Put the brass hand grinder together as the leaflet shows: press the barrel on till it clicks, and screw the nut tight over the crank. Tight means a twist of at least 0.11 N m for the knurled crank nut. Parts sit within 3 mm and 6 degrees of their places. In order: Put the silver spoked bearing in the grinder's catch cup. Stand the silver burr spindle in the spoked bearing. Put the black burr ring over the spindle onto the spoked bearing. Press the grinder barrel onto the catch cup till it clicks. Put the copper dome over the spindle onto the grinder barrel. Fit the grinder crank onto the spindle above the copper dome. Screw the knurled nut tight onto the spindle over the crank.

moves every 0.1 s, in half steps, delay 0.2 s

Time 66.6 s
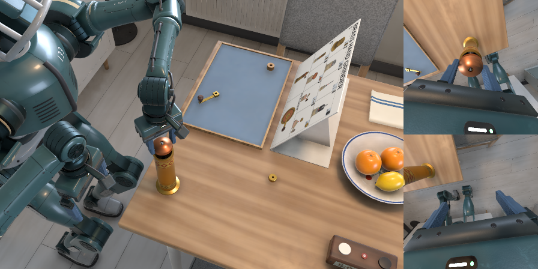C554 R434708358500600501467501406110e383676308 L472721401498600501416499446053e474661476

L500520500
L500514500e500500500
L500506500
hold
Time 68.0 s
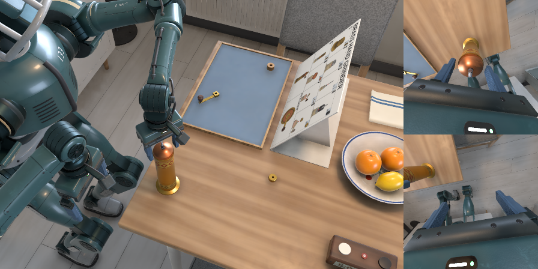C554 R434708358500600501467501406110e383676308 L472726401499600501416499446068e475663476

L502432504500506500503
L513446528500520500500e495478530
L524470555500538500492e506494555
L535508582500550500500e515514580
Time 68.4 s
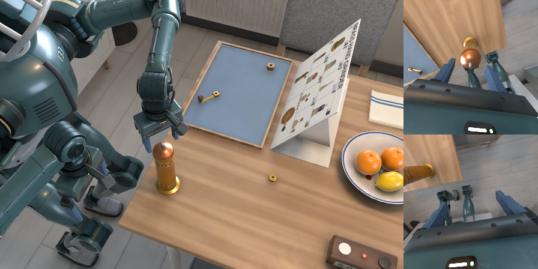C554 R434708358500600501467501406110e383676308 L472714401499600500415499447071e473658476

L542540595500554500490
L543560599500554500500
L543562599502554500497
L543560599502554500500e500546593
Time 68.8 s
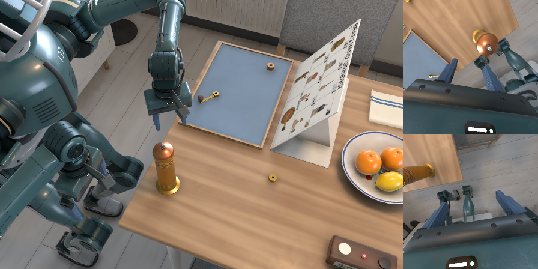C554 R434708358500600501467501406110e383676308 L479714416499600500403499477060e475661492

L545560600500554500497e490540591
L543560597500554500500e484540587
L541560597502554500500e481544580
L543560597502552500500e475540576
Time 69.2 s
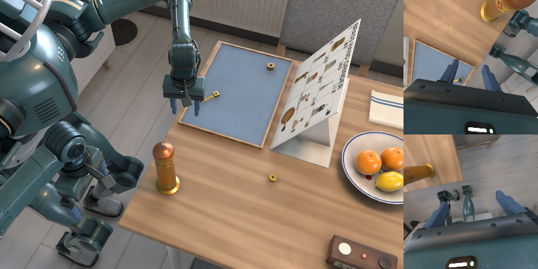C554 R434708358500600501467501406110e383676308 L488727438499600501401499517054e476671512

L544558596500550500496e470532571
L542554593500548500500
L538550589500544500500
L538548587500538500500
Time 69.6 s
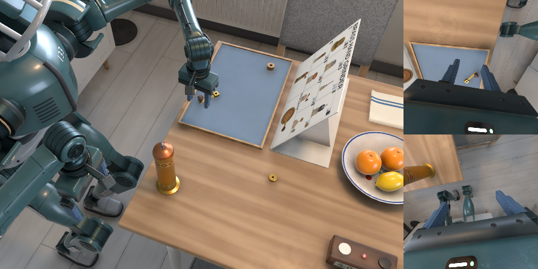C554 R434708358500600501467501406110e383676308 L497740458499600501415499552050e470679528

L538544587500536500500
L537540583500532498500
L535536578500528498500
L527526561500522500500
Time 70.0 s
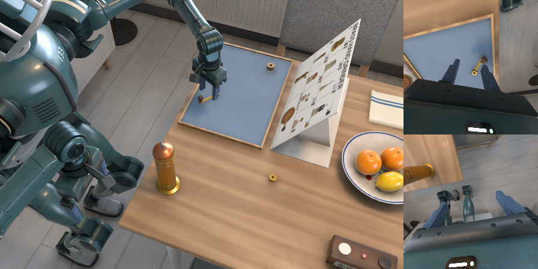C554 R434708358500600501467501406110e383676308 L505750477499600501433499575050e464685539

L517518542502516500500e491498509
L509510523502510500500e493496507
L505504511
L502504504
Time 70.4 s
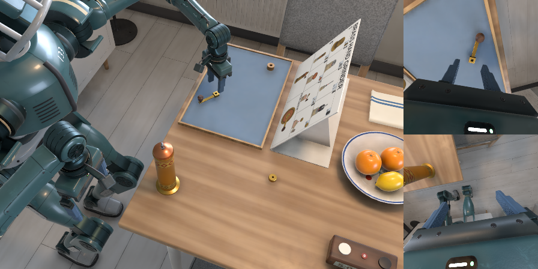C554 R434708358500600501467501406110e383676308 L510756489499600501446499584050e460687544

L502502500500500498500
hold
hold
hold
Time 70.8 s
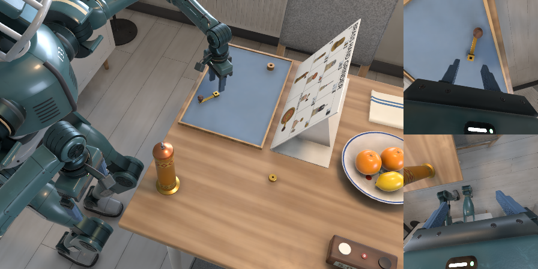C554 R434708358500600501467501406110e383676308 L511757492500600502449499586050e459687544

L498514500500500500490
L498530498500502500482
L500540498
L500540498498500500489
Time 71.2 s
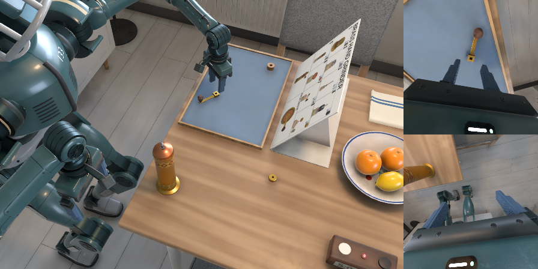C554 R434708358500600501467501406110e383676308 L511759492500600502449499586043e459688544

L500538500498500500500
L500534502
L500524502
L500514500
